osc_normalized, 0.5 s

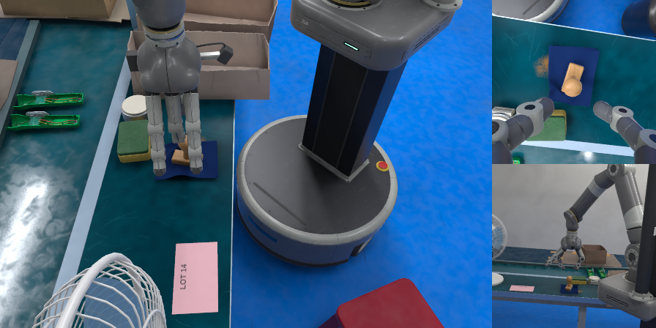R 536 -27 133, 0 0 -100, 64 77 0, 48, tips 0 -37 176, 30 124 157, 0 34 178, -30 122 159. Camera 817 419 653, -45 -43 -79, -70 71 1

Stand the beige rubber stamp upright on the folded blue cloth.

[0.055, 0.070, 0.278, 0.000, 0.000, 0.000, 0.37, 0.000, 0.000, 0.000, 0.000, 0.000, 0.000, 0.000, 0.000, 0.000, 0.000, -0.001, -0.001]
